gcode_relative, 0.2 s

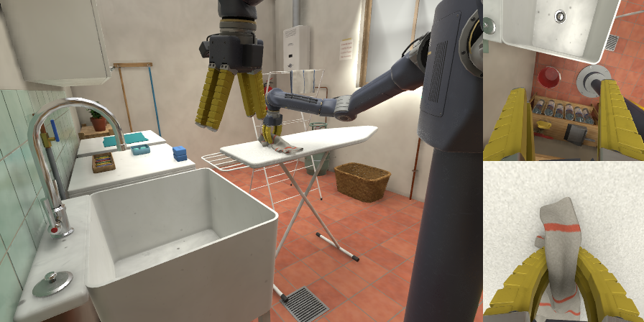R 653 -577 357, 14 -11 -98, -63 -78 0, 5. L 489 269 602, 15 -5 -99, -34 -94 0, 110. Camera 284 725 679, 37 -88 -30, -93 -37 -6

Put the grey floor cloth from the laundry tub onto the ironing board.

T1 G91 G1 X0.0 Y0.0 Z0.0 A0.0 B0.0 C0.0 S45.3
